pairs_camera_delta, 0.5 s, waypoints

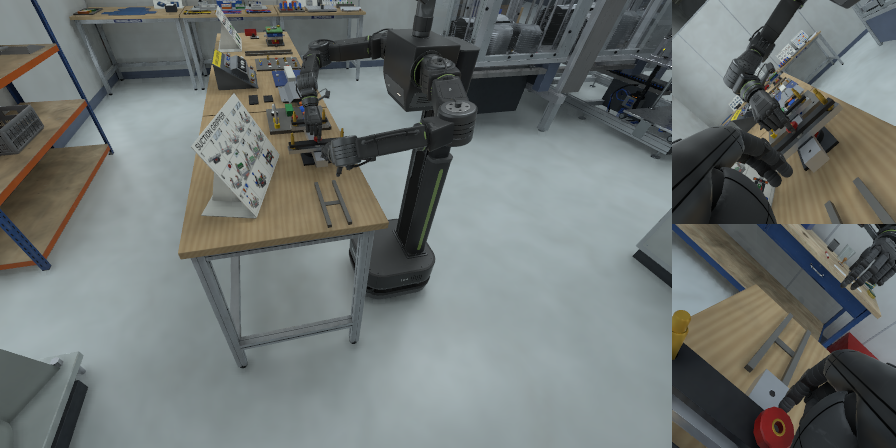R -73 -343 1240, 0 75 67, 24 65 -72, 22, tips 14 16 104, 13 64 105, 5 37 58, -8 34 53, -18 34 48. L 0 -184 980, -10 47 88, 22 87 -44, 52, tips 13 -7 105, 20 -71 106, 6 -72 105, -9 -34 55, -18 -33 50. Base. Camera 1595, 2 -74 -67

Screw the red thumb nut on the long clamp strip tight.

R: position x=+0 y=+0 z=-1 rotation rx=+0.0 ry=+0.0 rz=+0.1 grip=-18 thumb thumb_x=-15 thumb_y=+14 thumb_z=+0 index index_x=+14 index_y=-14 index_z=+0 middle middle_x=+0 middle_y=+0 middle_z=-1 ring ring_x=+0 ring_y=+0 ring_z=-1 little little_x=+0 little_y=+0 little_z=-1 | L: position x=+0 y=+0 z=+0 grip=+1 thumb thumb_x=+0 thumb_y=+0 thumb_z=+0 index index_x=+0 index_y=+0 index_z=+0 middle middle_x=+0 middle_y=+0 middle_z=+0 ring ring_x=+0 ring_y=+0 ring_z=+0 little little_x=+0 little_y=+0 little_z=+0 | base forward=+0 left=+0 turn_left=+0.0
